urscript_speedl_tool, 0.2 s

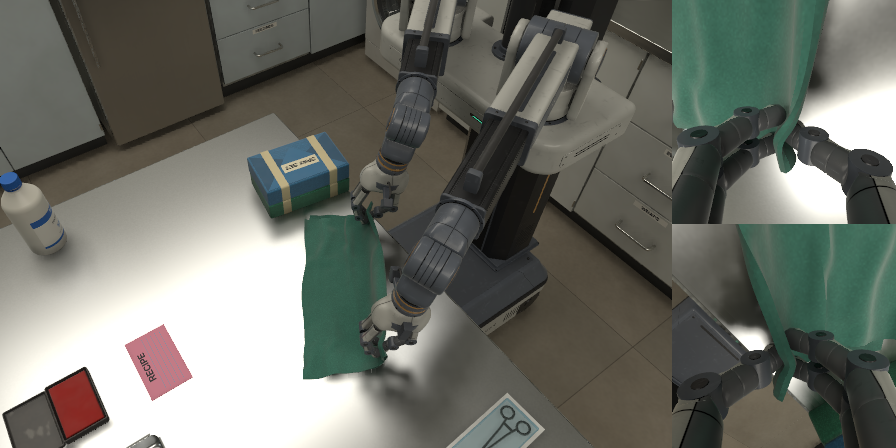R 64 890 760, -24 97 -1, -97 -24 -3, 0, tips 0 -6 143, 12 7 146, -12 6 145. L 74 890 462, -24 97 -1, 97 24 3, 0, tips 0 6 143, 12 -7 145, -12 -7 145. Camera 1810, 0 77 64, 100 0 0

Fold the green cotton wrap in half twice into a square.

speedl(in_tool([0.007, -0.030, 0.023, 0.00, 0.00, 0.00]), a=5) # right
rq_move(255) # right
set_thumb([0.000, 0.000, 0.000]) # right
set_index([0.000, 0.000, 0.000]) # right
set_middle([0.000, 0.000, 0.000]) # right
speedl(in_tool([0.001, 0.031, 0.021, 0.00, 0.00, 0.00]), a=5) # left
rq_move(254) # left
set_thumb([0.000, 0.000, 0.000]) # left
set_index([0.000, 0.000, 0.000]) # left
set_middle([0.000, 0.000, 0.000]) # left
